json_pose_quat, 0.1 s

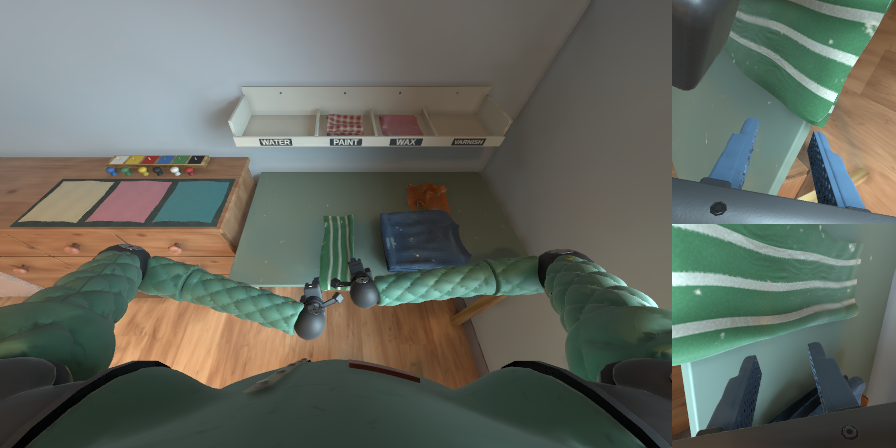R 535 -72 837, 74 6 -67, 63 28 73, 42. L 457 66 831, 75 -3 -66, -65 -17 -74, 44. Base. Head 0 52. Camera 137 0 1621, 61 0 -79, 0 -100 0
{"right": {"position": [0.535, -0.072, 0.837], "rotation": [0.310, 0.540, 0.736, 0.266], "gripper": 0.042}, "left": {"position": [0.457, 0.066, 0.831], "rotation": [0.257, -0.692, 0.591, -0.325], "gripper": 0.044}, "base": [0.000, 0.000, 0.000], "head": [0.000, 0.906]}

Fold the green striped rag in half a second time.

{"right": {"position": [0.496, -0.074, 0.828], "rotation": [0.322, 0.549, 0.707, 0.308]}, "left": {"position": [0.450, 0.064, 0.823], "rotation": [0.292, -0.642, 0.619, -0.344]}}
